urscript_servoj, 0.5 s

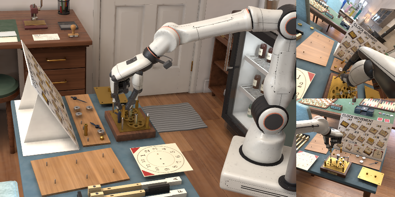R joints -19 -7 114 -4 39 -20, 560 215 138, 5 2 -100, 91 42 5, 0, tips 22 50 177, 23 79 178, 9 64 89, -14 61 79, -31 59 72. Torso joints 345. Base. Camera 70 1614 913, 25 -86 -45, -95 -31 7
servoj([-0.3383, -0.1278, 1.9863, -0.0615, 0.6839, -0.3445])
rq_move(255)
set_thumb([0.022, 0.050, 0.177])
set_index([0.023, 0.079, 0.178])
set_middle([0.009, 0.064, 0.089])
set_ring([-0.014, 0.061, 0.079])
set_little([-0.031, 0.059, 0.072])
set_torso([0.345])
set_base([0.000, 0.000, 0.0000])

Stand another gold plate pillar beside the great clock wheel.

servoj([-0.3386, -0.1010, 2.0593, -0.0097, 0.5695, -0.3376])
set_thumb([0.024, 0.062, 0.173])
set_index([0.025, 0.069, 0.175])
set_little([-0.030, 0.059, 0.072])
